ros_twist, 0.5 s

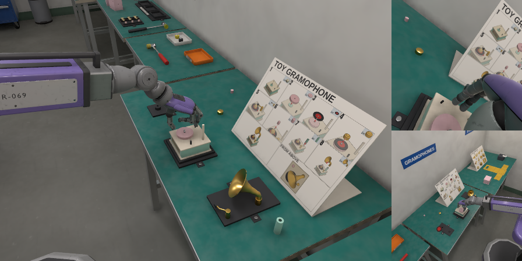R 669 78 96, 3 0 -100, 98 -17 3, 60, tips 15 10 122, 24 85 123, 6 85 123, -9 31 78, -19 33 70. Base. Camera 375 -658 692, 33 71 -62, 91 -42 -1

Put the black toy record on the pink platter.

twist: {linear: {x: 0.050, y: 0.210, z: -0.003}, angular: {x: 0.13, y: -0.64, z: 0.22}}
gripper: {position: 0.071}
thumb: {thumb_x: 0.000, thumb_y: -0.003, thumb_z: 0.000}
index: {index_x: 0.000, index_y: 0.003, index_z: 0.000}
middle: {middle_x: 0.000, middle_y: 0.004, middle_z: 0.000}
ring: {ring_x: 0.000, ring_y: 0.000, ring_z: 0.000}
little: {little_x: 0.000, little_y: 0.000, little_z: 0.000}
cmd_vel: {linear: {x: 0.000, y: 0.000}, angular: {z: 0.000}}
